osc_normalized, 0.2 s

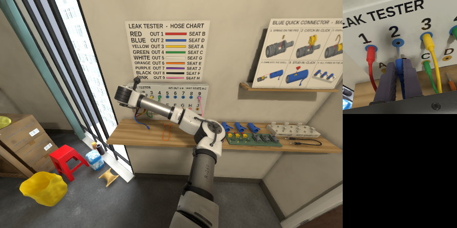R 892 138 1071, 86 -9 -50, -10 -99 0, 12. Base. Camera 259 -5 1367, 84 -5 -54, -6 -100 0

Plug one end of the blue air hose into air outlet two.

[0.000, -0.012, 0.019, 0.001, 0.014, -0.014, 1.00, 0.000, 0.000, 0.000]
